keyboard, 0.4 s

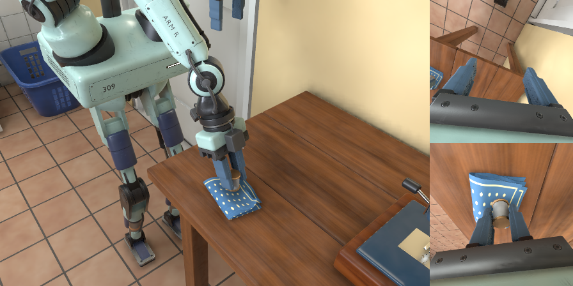R 40 553 550, 25 94 -24, 71 0 71, 28. L 32 354 905, 0 100 0, 60 0 80, 80. Camera 591, 0 64 77, 100 0 0

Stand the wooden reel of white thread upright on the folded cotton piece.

R> f1 z15
